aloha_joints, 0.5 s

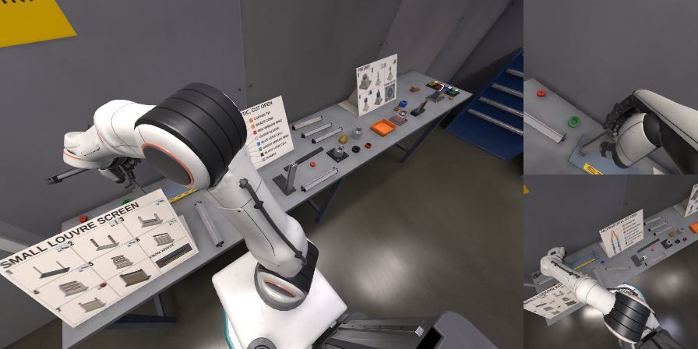R joints -32 20 101 -45 38 48, 642 299 191, -2 0 -100, 100 -1 -2, 24, tips 21 43 176, 34 88 178, 9 88 178, -14 61 80, -31 59 73. Torso joints 538. Base. Head -34 52. Camera 4 116 778, 51 -34 -79, -56 -83 0
[-0.551, 0.344, 1.756, -0.784, 0.668, 0.830, 0.17, 0.021, 0.043, 0.176, 0.034, 0.088, 0.178, 0.009, 0.088, 0.178, -0.014, 0.061, 0.080, -0.031, 0.059, 0.073, 0.538, 0.000, 0.000, 0.000, -0.592, 0.907]

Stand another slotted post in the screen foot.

[-0.552, 0.340, 1.753, -0.782, 0.675, 0.824, 0.23, 0.021, 0.039, 0.176, 0.034, 0.092, 0.178, 0.009, 0.092, 0.178, -0.014, 0.058, 0.092, -0.031, 0.057, 0.081, 0.538, 0.000, 0.000, 0.000, -0.592, 0.907]
